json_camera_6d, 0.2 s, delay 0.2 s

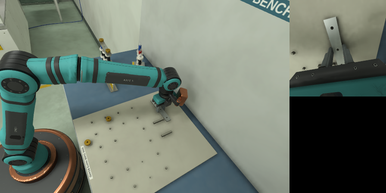R 88 68 854, -11 65 75, 84 -34 41, 28. Base. Camera 701, 10 -65 -75
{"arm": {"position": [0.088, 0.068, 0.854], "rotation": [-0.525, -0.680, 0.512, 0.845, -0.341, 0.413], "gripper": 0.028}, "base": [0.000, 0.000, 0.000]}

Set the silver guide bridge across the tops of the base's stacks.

{"arm": {"position": [0.088, 0.040, 0.829], "rotation": [-0.513, -0.685, 0.517, 0.852, -0.336, 0.401], "gripper": 0.000}, "base": [0.000, 0.000, 0.000]}
